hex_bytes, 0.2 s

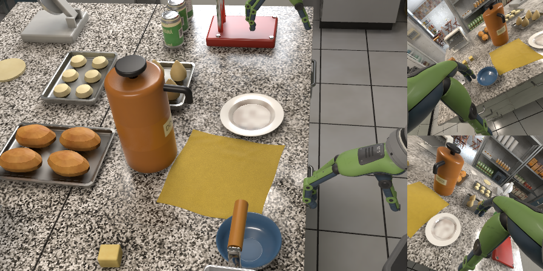R 137 680 1066, 0 100 0, -98 0 18, 118, tips 15 -27 141, 23 110 144, 6 110 144. L 204 697 516, 0 100 0, 98 0 -18, 118, tips 15 28 141, 23 -110 144, 6 -110 144. Camera 941, -6 70 71, 100 8 0

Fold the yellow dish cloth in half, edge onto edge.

8A28258538047FF82C25F80187581E80078680080078780087973984C7FC80182A25180079080E80087A800800877800
